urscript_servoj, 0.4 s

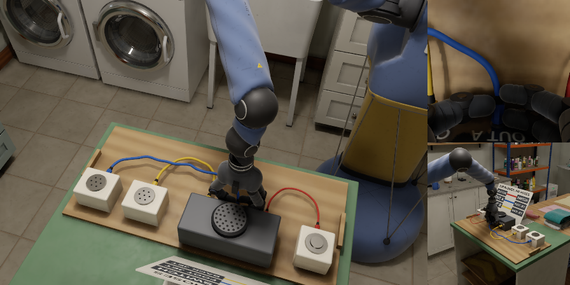R joints -47 129 33 110 -61 16 47, 702 -455 895, 1 1 -100, -6 100 1, 5, tips 0 -15 158, 15 10 160, -15 15 160. Torso joints 601. Base. Camera 1268 -310 1858, -60 -23 -77, -36 93 1
servoj([-0.8202, 2.2446, 0.5755, 1.9187, -1.0681, 0.2833, 0.8124])
rq_move(246)
set_thumb([0.000, -0.015, 0.158])
set_index([0.015, 0.010, 0.160])
set_middle([-0.015, 0.015, 0.160])
set_torso([0.601])
set_base([0.000, 0.000, 0.0000])

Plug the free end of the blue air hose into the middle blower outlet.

servoj([-0.8282, 2.2573, 0.5796, 1.9011, -1.0640, 0.2922, 0.8123])
rq_move(255)
set_thumb([0.000, 0.000, 0.148])
set_index([0.015, -0.003, 0.152])
set_middle([-0.015, 0.001, 0.152])
set_base([0.000, 0.000, -0.0002])
